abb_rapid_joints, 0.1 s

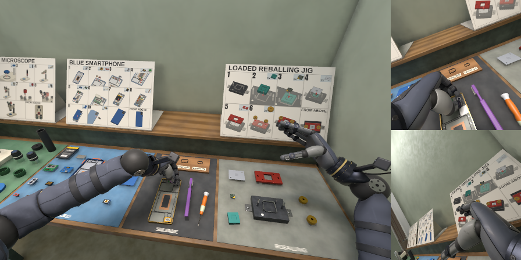R joints 22 20 10 97 99 -55 9, 589 -198 1008, 13 99 -6, 90 -10 42, 96, tips 15 -12 123, 21 106 124, 4 106 125, -13 107 122, -28 104 102. L joints 49 47 -56 112 43 -65 66, 557 142 815, 1 -34 -94, -100 -3 0, 3, tips 14 -33 125, 16 -58 126, 6 -44 67, -10 -40 59, -21 -40 54. Torso joints 594. Base. Camera 138 12 1325, 82 11 -56, 14 -99 0
T_ROB_R: MoveAbsJ [22.2,19.7,9.7,97.0,98.7,-55.4,8.6], vmax, fine, tool0;
T_ROB_R: g_MoveTo 96.0;
T_ROB_R: Set_thumb [15.0,-12.0,123.1];
T_ROB_R: Set_index [21.1,105.6,124.2];
T_ROB_R: Set_middle [3.9,106.2,125.3];
T_ROB_R: Set_ring [-12.5,106.7,121.6];
T_ROB_R: Set_little [-28.1,104.4,102.2];
T_ROB_L: MoveAbsJ [48.6,47.2,-56.1,111.6,43.1,-65.2,65.6], vmax, fine, tool0;
T_ROB_L: g_MoveTo 2.9;
T_ROB_L: Set_thumb [14.4,-33.3,124.6];
T_ROB_L: Set_index [15.9,-58.2,126.0];
T_ROB_L: Set_middle [6.3,-44.2,66.9];
T_ROB_L: Set_ring [-9.6,-40.4,59.3];
T_ROB_L: Set_little [-21.0,-39.9,53.8];
Set_torso [594.1];
Set_base [0.0,0.0,0.0];

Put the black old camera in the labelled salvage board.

T_ROB_L: MoveAbsJ [49.0,47.2,-56.0,111.0,43.8,-65.2,65.0], vmax, fine, tool0;
T_ROB_L: g_MoveTo 0.4;
T_ROB_L: Set_thumb [15.5,-42.8,122.1];
T_ROB_L: Set_index [17.4,-48.3,122.6];
T_ROB_L: Set_middle [6.3,-44.1,64.4];
T_ROB_L: Set_ring [-9.7,-41.0,58.2];
T_ROB_L: Set_little [-20.9,-40.6,52.1];
Set_base [0.1,0.0,0.0];
